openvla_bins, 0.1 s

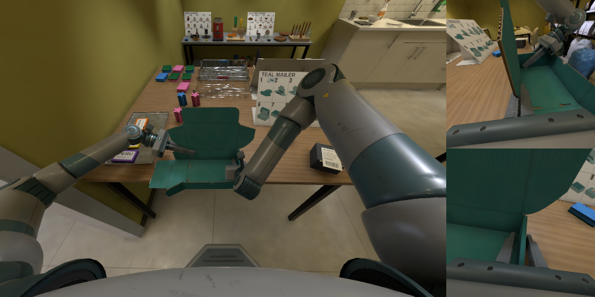R 71 63 720, -1 -21 98, 100 -2 1, 30. L -148 14 710, 91 28 32, 1 74 -67, 3. Base. Head 0 50. Camera 1402, 0 -64 -77

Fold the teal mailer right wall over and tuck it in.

129 128 127 127 129 129 61 128 128 128 128 128 128 3 128 128 128 128 128
